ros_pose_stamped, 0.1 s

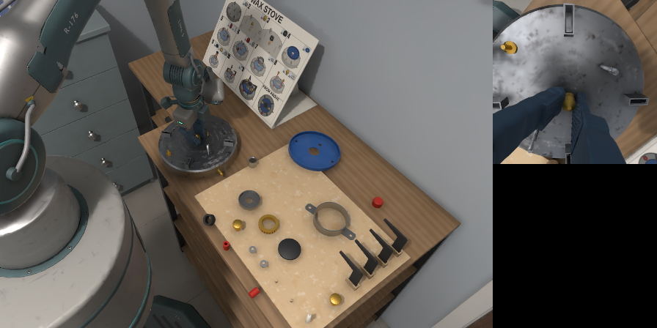R 497 194 60, 9 4 -100, 94 33 10, 15. Camera 70 -460 893, 43 45 -78, 72 -69 -1
pose: {position: {x: 0.4966, y: 0.1941, z: 0.0597}, orientation: {x: 0.576, y: 0.816, z: 0.041, w: 0.026}}
gripper: {position: 0.0153}

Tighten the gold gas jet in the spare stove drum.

pose: {position: {x: 0.4974, y: 0.1949, z: 0.0593}, orientation: {x: 0.603, y: 0.796, z: 0.044, w: 0.032}}
gripper: {position: 0.0064}
